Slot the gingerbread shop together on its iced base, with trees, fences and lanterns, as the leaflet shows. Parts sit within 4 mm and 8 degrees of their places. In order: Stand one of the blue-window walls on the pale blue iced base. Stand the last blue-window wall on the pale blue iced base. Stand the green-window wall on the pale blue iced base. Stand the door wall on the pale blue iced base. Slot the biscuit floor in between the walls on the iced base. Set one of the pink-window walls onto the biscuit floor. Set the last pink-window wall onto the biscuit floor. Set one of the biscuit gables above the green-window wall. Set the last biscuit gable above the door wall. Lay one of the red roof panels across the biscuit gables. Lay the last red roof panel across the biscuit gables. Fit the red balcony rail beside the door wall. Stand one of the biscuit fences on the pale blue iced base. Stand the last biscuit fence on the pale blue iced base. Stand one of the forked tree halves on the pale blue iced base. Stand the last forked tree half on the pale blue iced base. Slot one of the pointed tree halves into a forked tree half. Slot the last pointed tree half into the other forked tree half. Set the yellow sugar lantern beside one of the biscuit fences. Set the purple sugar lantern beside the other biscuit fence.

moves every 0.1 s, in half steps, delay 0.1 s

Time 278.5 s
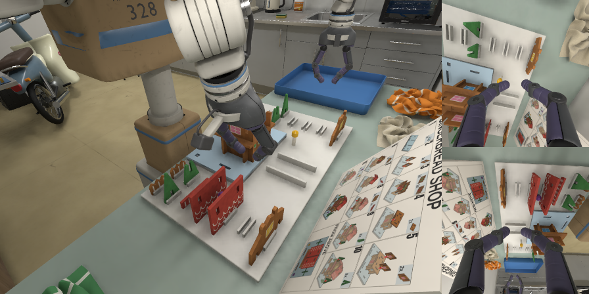C537 R511566332521594527422500562018t500482646i500517646e444494319 L583574427500600499592500460020t500519646i500482646e561481472

L548498509500534500500e495520476
L542498509500530500500
L532496505500524498500
L520494503500516498500
L508496504500508498500
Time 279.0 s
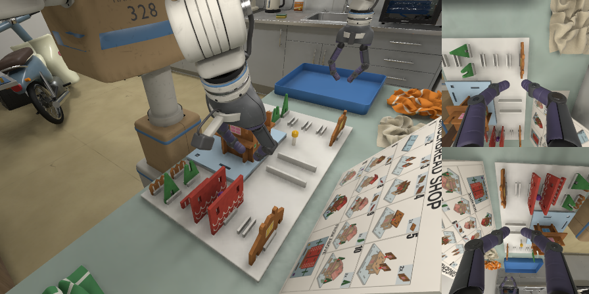C537 R511566332521594527422500562018t500482646i500517646e444495319 L594574428500600499579500439020t500519646i500482646e560483467

hold
hold
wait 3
L494498502
hold
L494498502
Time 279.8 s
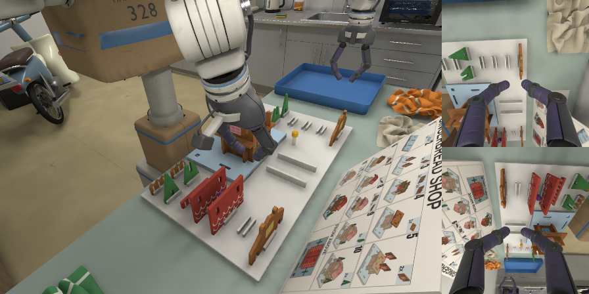C537 R511566332521594527422500562018t500482646i500517646e444495319 L594574428500600499579499438020t500519646i500482646e560483467

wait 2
R496498502
R496506502 L496506502e500524492
R496520502e506524504 L496520502e502540492
R496536502e508542504 L498538504e502554492
R498548502e508552504 L498548502e500560490
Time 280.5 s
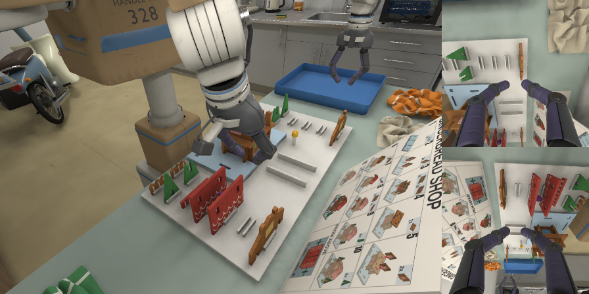C537 R511570332521594527422500562018t500482646i500517646e444499319 L594578428500600499579499438020t500519646i500482646e560489468

R496554502e508556504 L496554502e500564492
R496550502e506554504 L496548502e500560492
R496544502e506552504 L496544504e500558492
R496540504e506548504 L496540502e500554492
R498542502e508548504 L496542502e500554492
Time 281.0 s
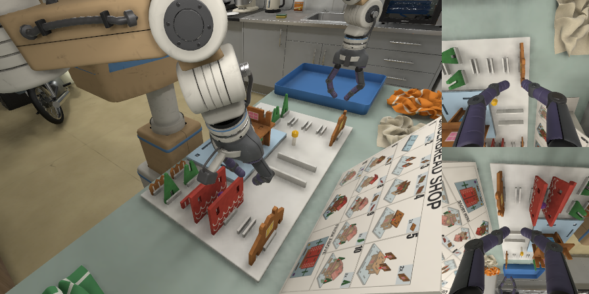C537 R511583332521594527422500562018t500482646i500517646e444513319 L594592428500600499579499438020t500519646i500482646e561504468

R498544502e508550504 L496542502e500554492
R496540502e506550502 L496540502e500556492
R496526502e506540502 L496526502e500544492
R496512502
L496500502
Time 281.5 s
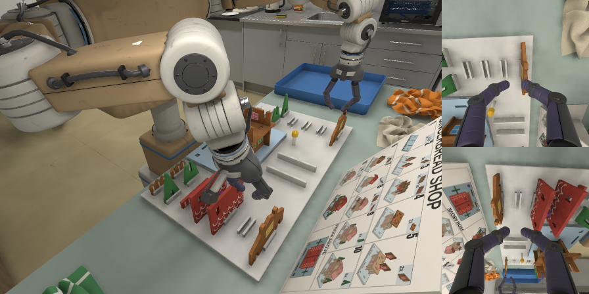C537 R511592332521594527422500562018t500482646i500517646e444524319 L594600428500600499579499438020t500519646i500482646e561514469

hold
hold
hold
R502502500 L500500498
R510506496 L504502496
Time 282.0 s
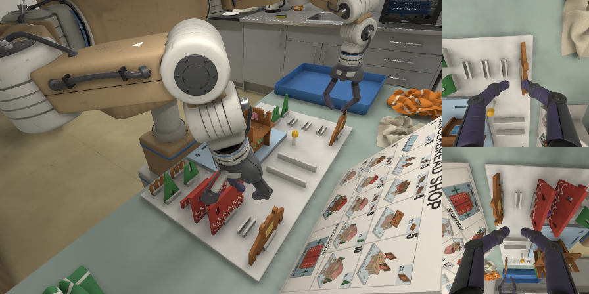C537 R511592332521594527422500562018t500482646i500517646e445524319 L594600428500600499579499438020t500519646i500482646e561514468

R520514489e529492521 L510508492
R528520485t500499500i500501500 L514514490
R531524481e545490537 L512518490
R533524481498500498500 L506520494
R526524483 L500522498
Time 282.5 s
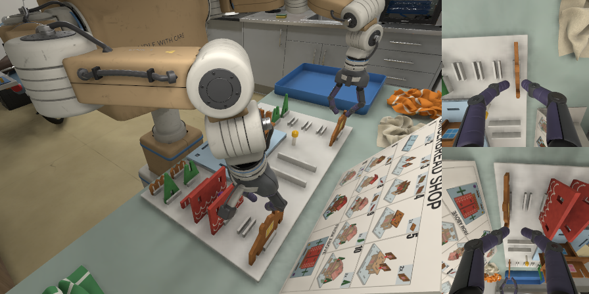C537 R519598328521594527421499562020t500481646i500518646e454522326 L598605425500600499579500438020t500519646i500482646e558520460

R516524490 L496520502
R506530496 L494518504
R498530500 L494512504
R496526502 L494504502
R494524502
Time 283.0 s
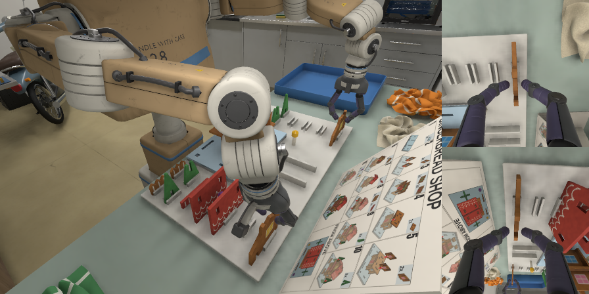C537 R522606326521594527421500562020t500481646i500518646e459526331 L598609425500600499579499438020t500519646i500482646e558522459

R494518504e508510512
R494512504
hold
R494500504500500498500
hold
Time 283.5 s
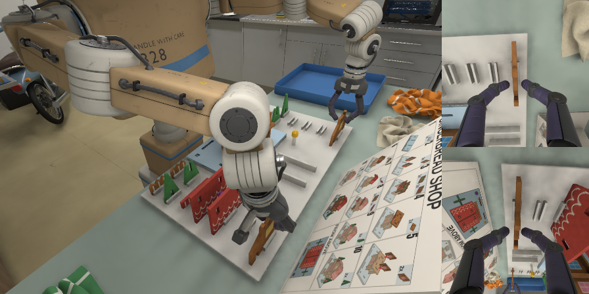C537 R522609326522594527421500562020t500481646i500518646e459527331 L598609425500600499579499438020t500519646i500482646e558522458

hold
hold
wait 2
R492498506 L492496504
hold
R492496506
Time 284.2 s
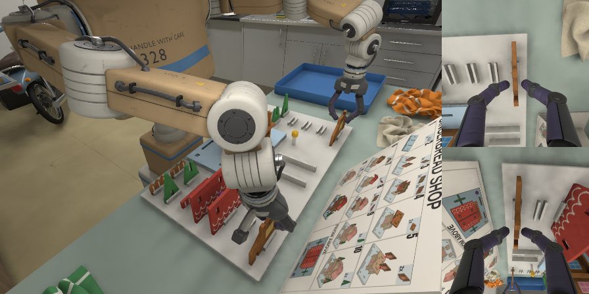C537 R522609326522594527421501562020t500481646i500518646e458527330 L598609425500600499579499438020t500519646i500482646e558522459

hold
hold
R492498504t500503500i500497500
R492498506i500496499
Rt500510497i500485495
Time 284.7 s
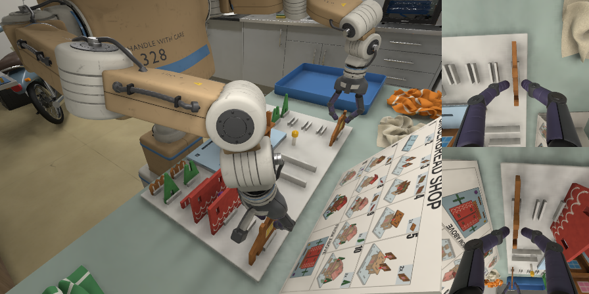C537 R521609326522594527421501562016t500483646i500516646e458527329 L598609425500600499579499438020t500519646i500482646e558522459

Rt500504500i500496500
Rt500503501
Rt500501500i500499500
Rt500511495i500483493
Rt500520490i500471484
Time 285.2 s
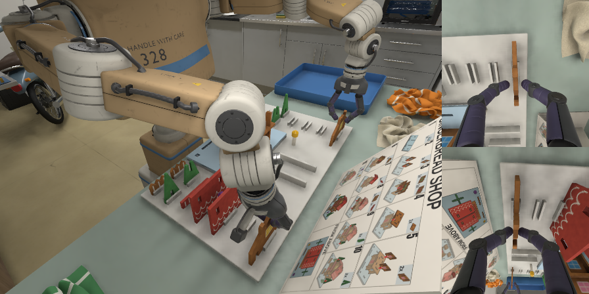C537 R521609326522594527421501562004t500489645i500510645e458527329 L598609425500600499579499438020t500519646i500482646e558522459

Rt500521489i500470483
hold
hold
R494492504
R494488504
R492480502
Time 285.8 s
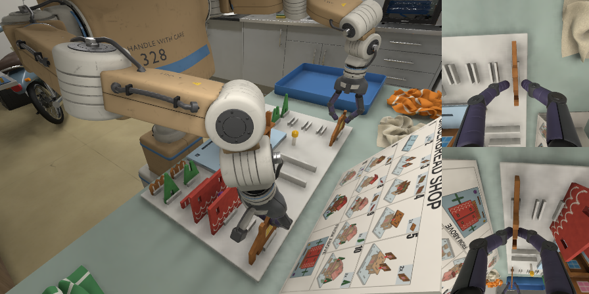C537 R521608327522594527421501562002t500490645i500508645e457527329 L598609425500600499579499438020t500519646i500482646e558522459

R492472502
R492460504
R490452508
R491442518
R491438532e488458492
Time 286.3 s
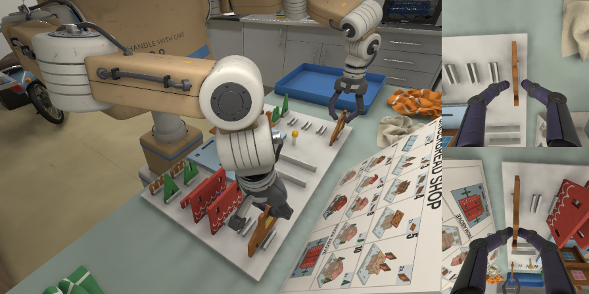C537 R521598328522594527421501562002t500490645i500508645e454521326 L598609425500600499579499438020t500519646i500482646e558522459

R497442550
R504446568e502460508
R510450582
R510450586500500502500
R514450588e525466529
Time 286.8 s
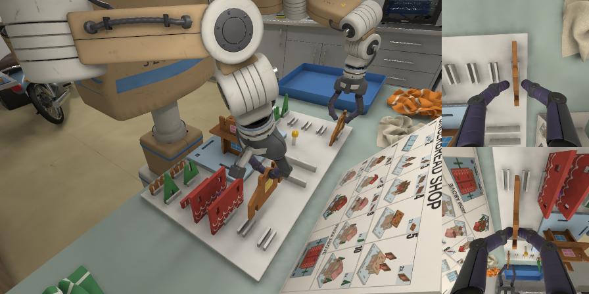C537 R523585344522594526422501562001t500490645i500508645e454512327 L598609425500600499579499438020t500519646i500482646e558522459

R515452592
R513454592
R507460590e527476537
R503462594 L494496504
R499470596e523474539
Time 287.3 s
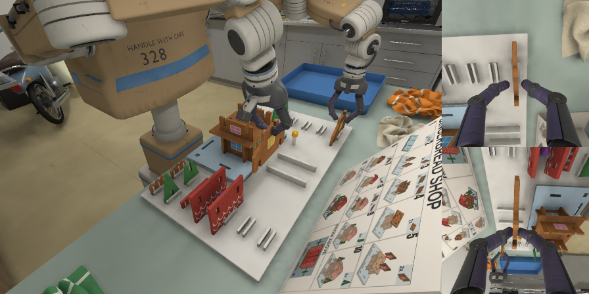C537 R526574367522594526422501562001t500490645i500508645e460504335 L598609425500600499579499438020t500519646i500482646e558522459

R493474600
R487478598
R485480598502500502500
R487482592
R490488580
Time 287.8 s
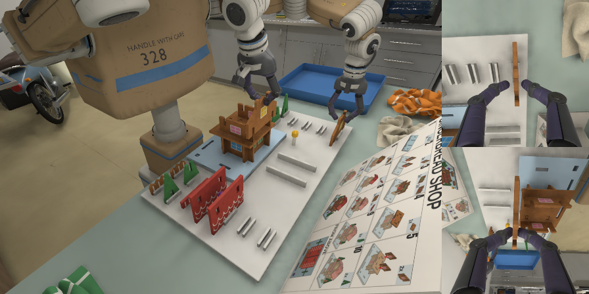C537 R525569393521594526422500562001t500490645i500508645e466500345 L598609425500600499579499438020t500519646i500482646e558522459

R490494566
R491502546
R491510528
R492510516
R494506508
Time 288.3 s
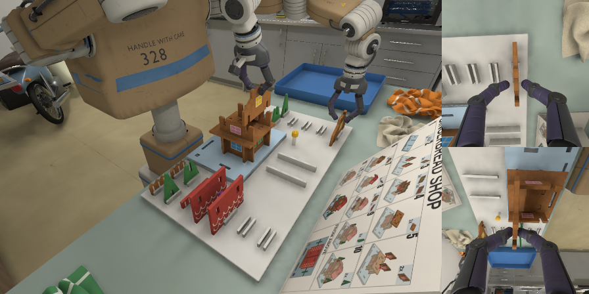C537 R524570404521594526422500562001t500490645i500508645e469501351 L598609425500600499579499438020t500519646i500482646e558522459

hold
hold
R496498500
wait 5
R498498496
hold
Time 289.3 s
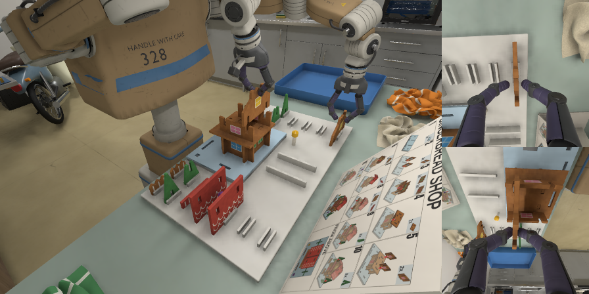C537 R524571404521594527422500562001t500490645i500508645e469501351 L598609425500600499579499438020t500519646i500482646e558522459

R498496496
hold
hold
R496504500
R496510500
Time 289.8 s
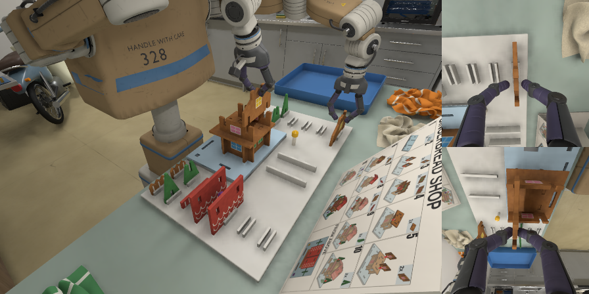C537 R524571404521594527422500562001t500490645i500508645e469502351 L598609425500600499579499438020t500519646i500482646e558522459

R496514500
R496516500
R496518500
R494518500
R496514500
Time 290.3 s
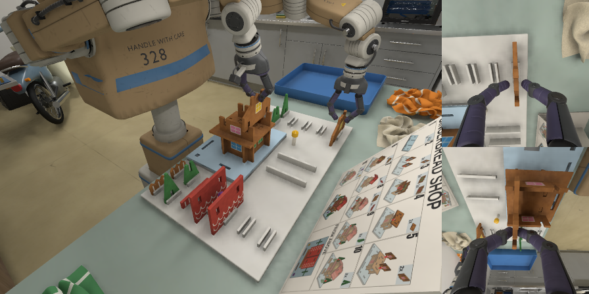C537 R524576404521594527422500562001t500490645i500508645e470505350 L598609425500600499579499438020t500519646i500482646e558522459

R496510498
R496506498
hold
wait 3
R496498500
R496500500
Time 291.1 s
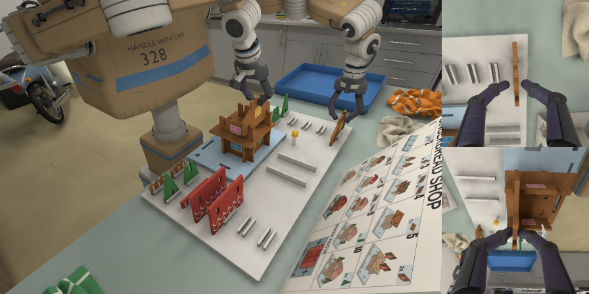C537 R524578404521594527422500562001t500490645i500508645e470506350 L598609425500600499579499438020t500519646i500482646e558522459

R496504500
R496506500
R496508500
R496510500
R496512500
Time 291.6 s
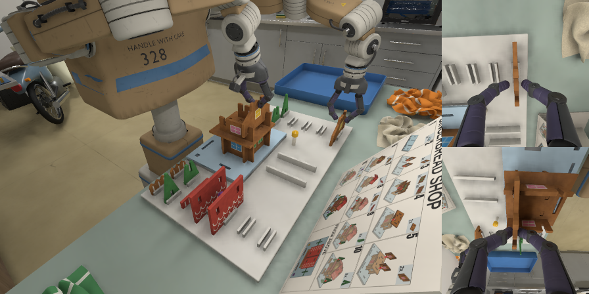C537 R524581404521594527422500562001t500490645i500508645e470508350 L598609425500600499579499438020t500519646i500482646e558522459

R496512500
R496512500
R498512500e502502504
R498510498
R498504498
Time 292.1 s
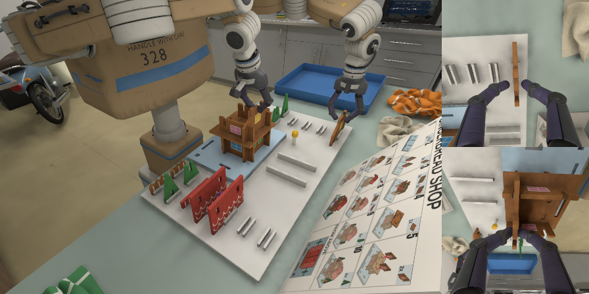C537 R524584404521594527422500562001t500490645i500508645e471509350 L598609425500600499579499438020t500519646i500482646e558522459

R496502500
R496500500
R496500500
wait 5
R496498500t500515493i500478489
Rt500505498i500492497
Rt500499500i500501500
Rt500497500i500503500
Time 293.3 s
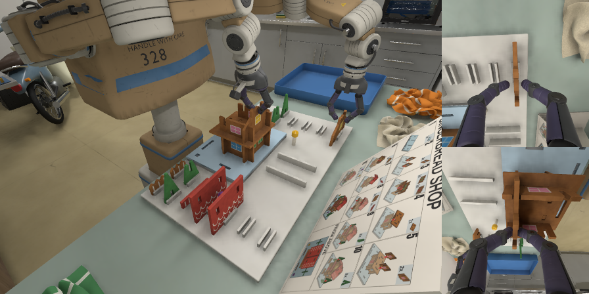C537 R524585404521594527422500562003t500489645i500509645e471509349 L598609425500600499579499438020t500519646i500482646e558522459

Rt500496500i500504500
hold
hold
Rt500498501i500504501
Rt500497501i500504501
Ri500504501
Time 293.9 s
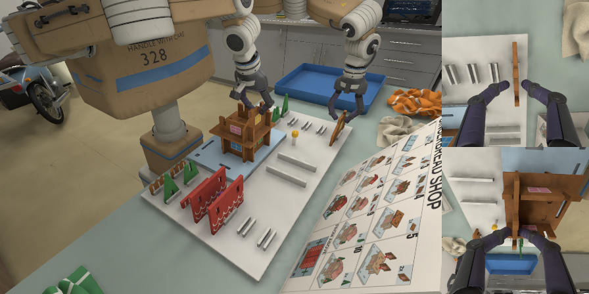C537 R524585404521594527422500562013t500484645i500514645e471509350 L598609425500600499579499438020t500519646i500482646e558522459

Ri500503501
Rt500499500
Rt500499500
hold
R496492500
R496484500
R496472498
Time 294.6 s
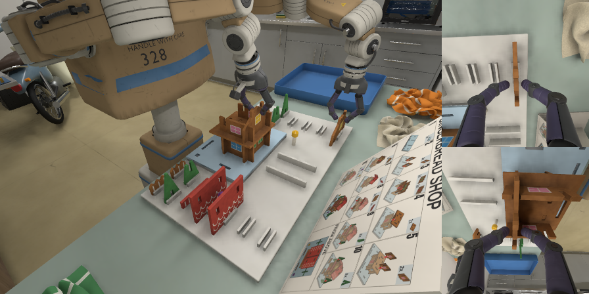C537 R524584404521594527422500562019t500482646i500517647e471509350 L598609425500600499579499438020t500519646i500482646e558522459

R496464496498498500500t500498500i500502500
R492464486496494500500
R485470474492490498500t500495500i500505500
R479482453486484498500
R470492437482478499500t500495500i500506500
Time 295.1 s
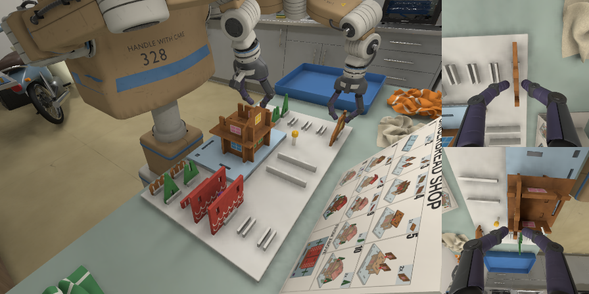C537 R522577400520595524419503558025t500478646i500520647e468503348 L598609425500600499579499438020t500519646i500482646e558522459

R468496427480474499500t500495500i500506500
R466498423478474497500t500495500i500506500
R466500423476474497500t500494500i500506500e471466477
R466500425476474499500t500495500i500505500
R466500423478474499500t500493500i500507500
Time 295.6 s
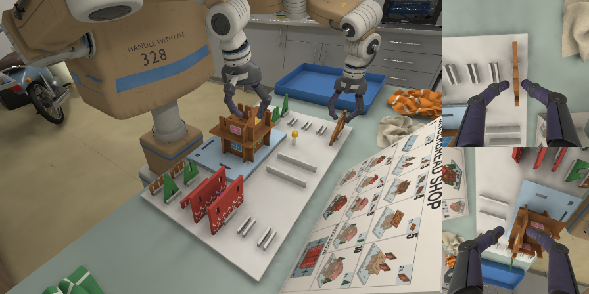C537 R514577380519598510408514536041t500470646i500529647e460495341 L598609425500600499579499438020t500519646i500482646e558522459

R466502421478472497500e467482471
R466502419478472497500t500493500i500508500
R466500421476474497500
R466500425476474499500t500493500i500508500
R464502423476472499500
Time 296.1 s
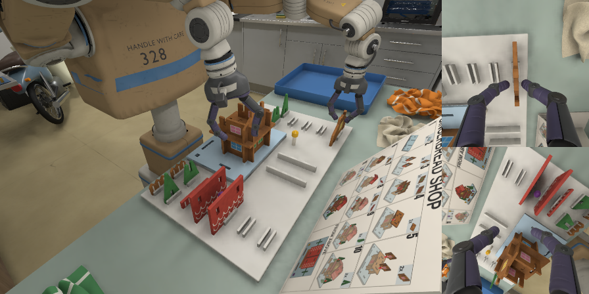C537 R506578360521598495403521510059t500462646i500538647e451491333 L598609425500600499579499438020t500519646i500482646e558522459

R464506429478474497500t500492500i500508500
R462508431478474497500t500495500i500505500
R460512435476474497500t500492500i500508500
R460514439476474497500t500495500e465502475
R460514441476474497500t500492500i500508500
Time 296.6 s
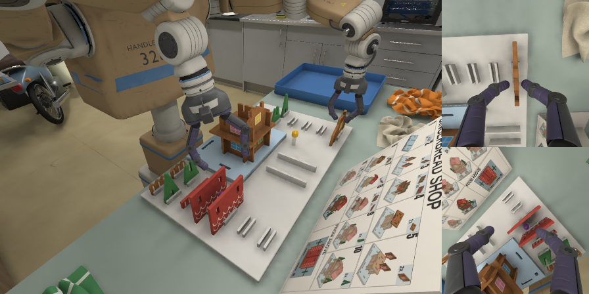C537 R498580341526595481404523482079t500452646i500547647e441491325 L598609425500600499579499438020t500519646i500482646e558522459

R462512441478474497500t500495500i500505500
R462514441478472497500t500493500i500508500
R460516441478472499500t500496500i500504500
R458516439476474499500t500492500i500508500
R460514439476474497500t500496500i500504500
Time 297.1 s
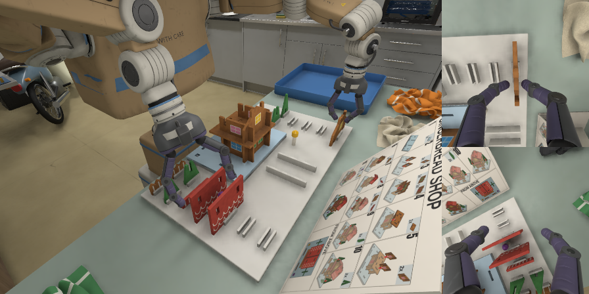C537 R488584325534589470413518455096t500443646i500556647e428496317 L598609425500600499579499438020t500519646i500482646e558522459

R460514441476474497500t500492500i500509500
R458514441478474497500t500497500i500504500
R460514441478474497500t500493500i500509499
R462514441478474497500t500496500i500504500
R462512443478474497500t500494500i500509499
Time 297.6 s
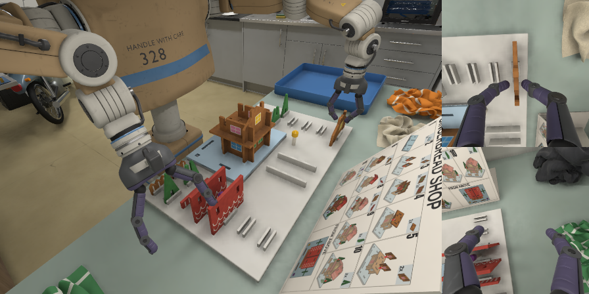C537 R480588311543582463425510435112t500435646i500564647e410505310 L598609425500600499579499438020t500519646i500482646e558522459

R465510447480476497500i500503500
R473506461484482496500t500495500i500505500
R483502476490488496500t500496500i500503500
R492500490494492498500
R498498498
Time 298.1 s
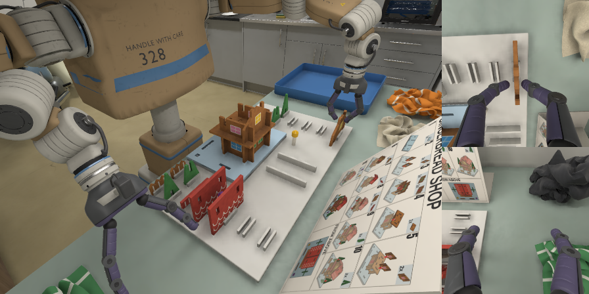C537 R472591298552575459438501422126t500426646i500574646e385517311 L597609425500600499579499438020t500519646i500482646e558522459

hold
hold
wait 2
R500496504
R502494506
hold
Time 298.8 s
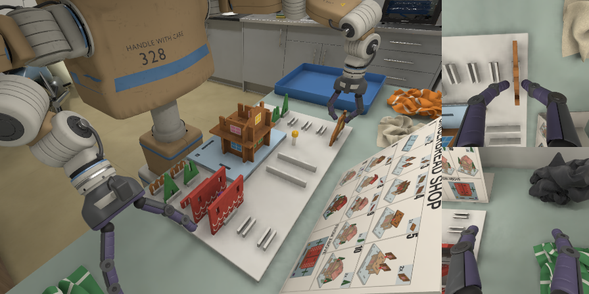C537 R472591298553575460439500421126t500425646i500574646e385517311 L597609425500600499579499438020t500519646i500482646e558522459

R500496504
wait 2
Lt500499500i500501500
Lt500495498i500508497
L498498504t500499500i500501500
Lt500494498i500509497
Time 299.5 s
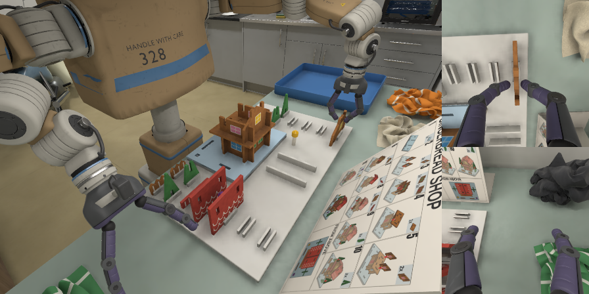C537 R472591299553575460439500421126t500425646i500574646e385517311 L598609425500600499579499438013t500516645i500486645e558522459

Lt500501501i500499501
Lt500495499i500507498
Lt500498501i500501502
Lt500497501
Lt500501501i500498501
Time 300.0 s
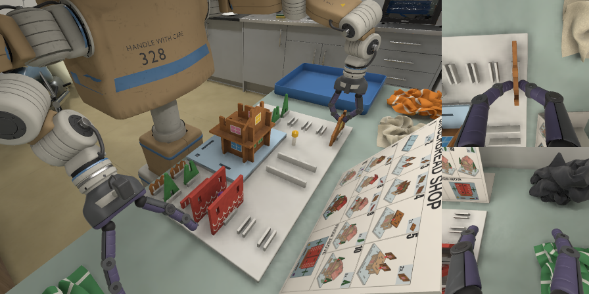C537 R472591299553575460439500421126t500425646i500574646e385517311 L598609425500600499579499438007t500513646i500489646e558522458

Lt500493496i500512494
Lt500482491i500526486
Lt500477488i500531481
Li500529483
hold
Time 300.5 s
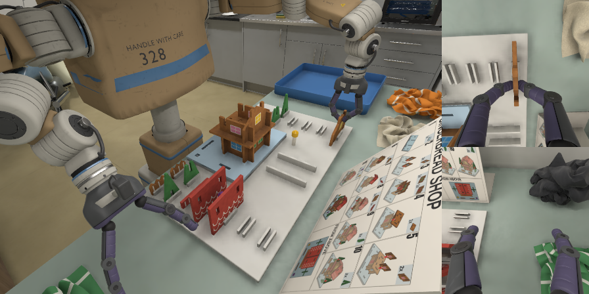C537 R472591299553575460439500421126t500425646i500574646e385517311 L598609425500600499579499438002t500510644i500492644e558522458

hold
Lt500480490
hold
hold
L498498504
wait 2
L496494504
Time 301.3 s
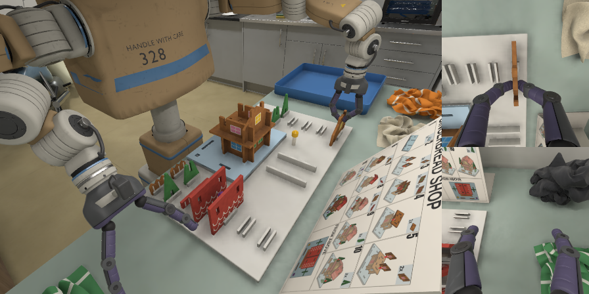C537 R472591298553575460439500421126t500425646i500574646e385517311 L598609425500600499579499438002t500510645i500491645e557522458

L496488504
L496480506
L496474506
L492464508
L486456510
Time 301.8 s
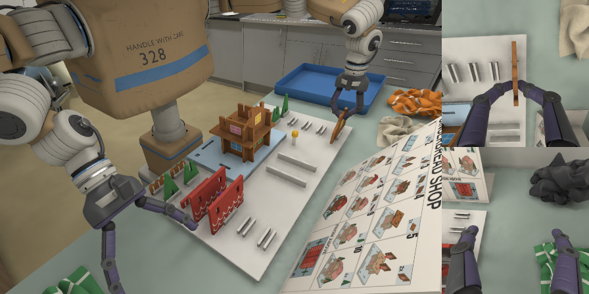C537 R472591299553575460439500421126t500425646i500574646e385517311 L598605425500600499579499438002t500510645i500491645e558519460

L476448515
L465446519e511452546
L445448524e512444560
L429454526e506442562
L417456528
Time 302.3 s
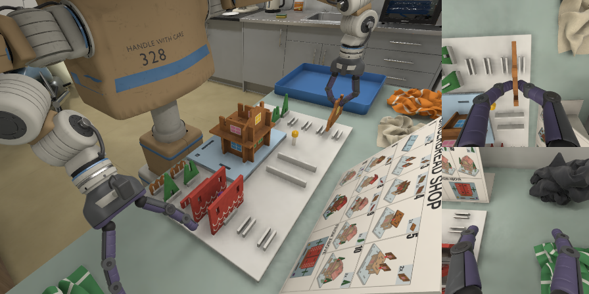C537 R472591299553575460439500421126t500425646i500574646e385517311 L589593428501600499579498438002t500510645i500491645e562505474

L413460528e495454550
L413460526e491454540
L411460529
L411460529e487458528
L411460527
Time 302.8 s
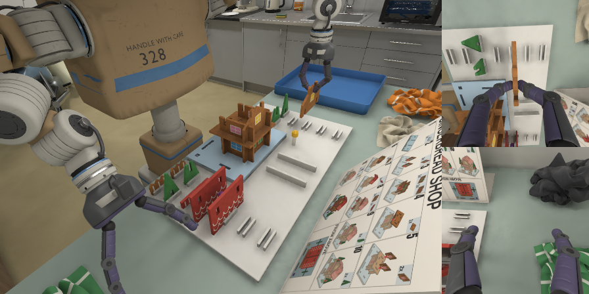C537 R472591299553575460439500421126t500425646i500574646e385517311 L568583435502600499579498438002t500510645i500491645e560494487

L409460525
L408464519502500504500e486472508
L406466511
L406470499
L406474489
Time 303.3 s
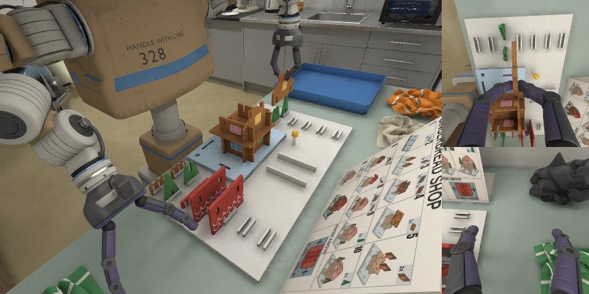C537 R472591299553575459439500421126t500425646i500574646e385517311 L545574439501600499579498438002t500509645i500491645e556486489

L405476481
L409480473
L413482464e468474433
L421486452
L428492444
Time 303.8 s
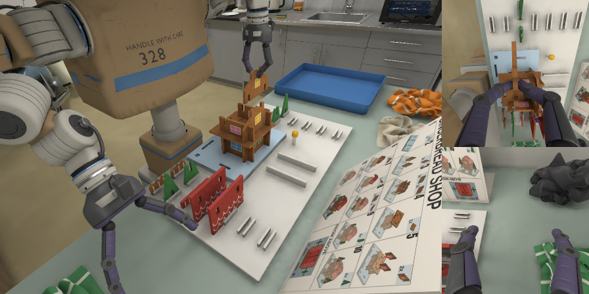C537 R472591298553575459439500421126t500425646i500574646e386517311 L522569433501600500579499438002t500509645i500491645e549479474

R500496504 L436498438
L448502441500500502500
L463506457
L473508473
L484508484
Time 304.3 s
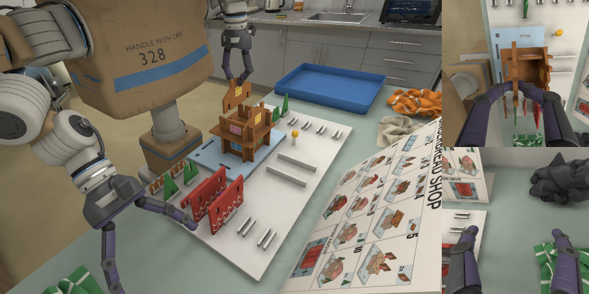C537 R472591298553575460439500421126t500425646i500574646e386517311 L509570418500600501579500438002t500509645i500492645e541480457

L492506492
hold
hold
hold
hold
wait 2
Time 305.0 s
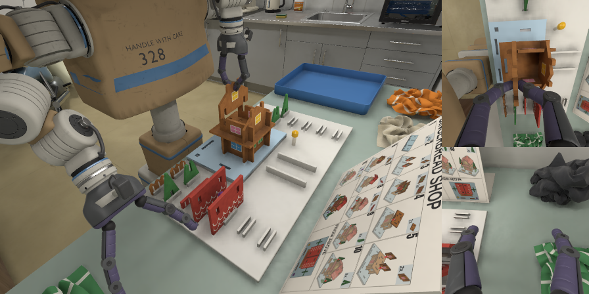C537 R472591299553575460439500421126t500425646i500574646e386517311 L507571416500600500579500438002t500509645i500492645e540480455

hold
L502498502
hold
L502498504
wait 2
L498502502
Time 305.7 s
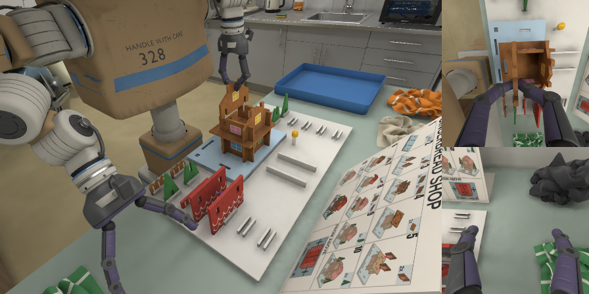C537 R472591299553575460439500421126t500425646i500574646e386517311 L507571416500600500579500438002t500509645i500492645e540481456

L498508502
L498516502
L500518504e498506490
L500520502
L498518502
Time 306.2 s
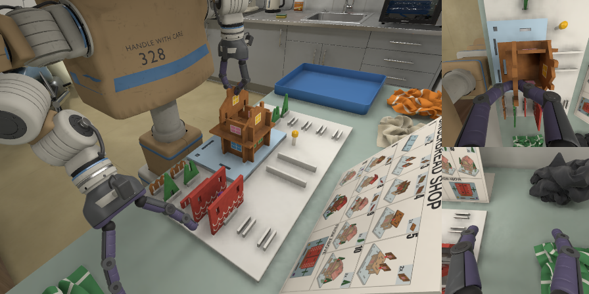C537 R472591299553575460439500421126t500425646i500574646e386517311 L507575416500600500579500438002t500509645i500492645e540482454

L498516502
L498512504
hold
L500500504
hold
